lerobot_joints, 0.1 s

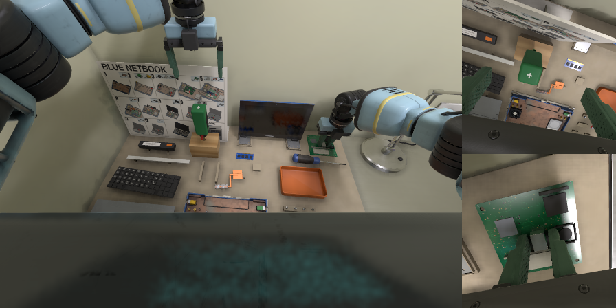R joints 87 35 -105 50 -84 66 -160, 575 -382 838, 0 0 -100, -9 -100 0, 24. L joints 111 11 -89 56 -83 98 -135, 579 90 1144, 0 0 -100, 0 -100 0, 110. Torso joints 503. Base. Head 0 54. Camera 106 0 1418, 58 0 -81, 0 -100 0
{"right_j1.pos": 87.4, "right_j2.pos": 35.5, "right_j3.pos": -104.5, "right_j4.pos": 49.6, "right_j5.pos": -84.2, "right_j6.pos": 65.6, "right_j7.pos": -160.2, "right_grip.pos": 22, "left_j1.pos": 111.3, "left_j2.pos": 10.8, "left_j3.pos": -88.9, "left_j4.pos": 55.6, "left_j5.pos": -83.4, "left_j6.pos": 98.1, "left_j7.pos": -134.5, "left_grip.pos": 100, "t1.pos": 502.9, "forward.pos": 0.0, "left.pos": 0.0, "turn_left.pos": 0.0, "pan.pos": -0.1, "tilt.pos": 54.4}

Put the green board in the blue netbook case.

{"right_j1.pos": 87.4, "right_j2.pos": 35.5, "right_j3.pos": -104.6, "right_j4.pos": 49.6, "right_j5.pos": -84.2, "right_j6.pos": 65.5, "right_j7.pos": -160.2, "right_grip.pos": 0, "left_j1.pos": 111.3, "left_j2.pos": 10.8, "left_j3.pos": -88.9, "left_j4.pos": 55.6, "left_j5.pos": -83.4, "left_j6.pos": 98.1, "left_j7.pos": -134.5, "left_grip.pos": 100, "t1.pos": 502.9, "forward.pos": -0.2, "left.pos": 0.3, "turn_left.pos": 0.0, "pan.pos": -0.1, "tilt.pos": 54.4}
